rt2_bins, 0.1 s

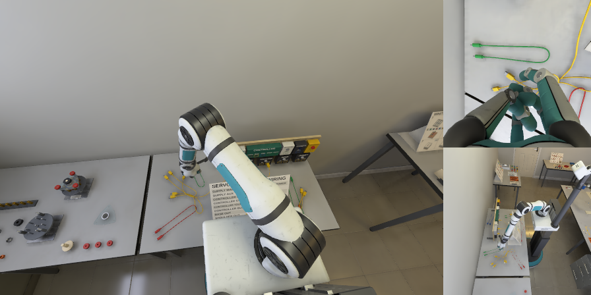R 553 281 930, 28 2 -96, -79 58 -21, 25, tips 0 32 89, 19 -6 147, -1 -9 125, -12 16 147, 17 5 104. Base. Camera 16 178 1876, 59 -9 -80, -14 -99 0

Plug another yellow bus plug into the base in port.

0 129 138 124 125 122 121 207 128 128 128 128 128 128 128 128 128 128 128 128 128 128 128 128 128 128
